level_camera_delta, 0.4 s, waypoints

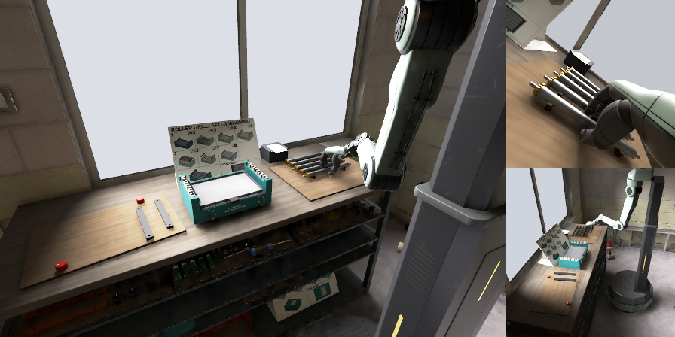R 369 599 1195, -11 97 21, -44 -24 87, 30, tips 19 32 149, 31 81 150, 8 79 149, -13 48 80. Base. Camera 633, 0 44 90, 100 1 0

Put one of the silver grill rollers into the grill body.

R498504502500500500486t500507500i500491500m500493500r500500499 B500500501
